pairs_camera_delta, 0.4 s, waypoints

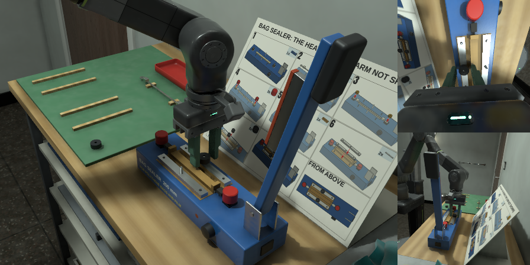R 11 45 818, -1 83 55, -80 33 -50, 34. Base. Camera 571, 1 -83 -55

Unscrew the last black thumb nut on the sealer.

position x=+0 y=+0 z=+1 rotation rx=-0.4 ry=+40.2 rz=+26.8
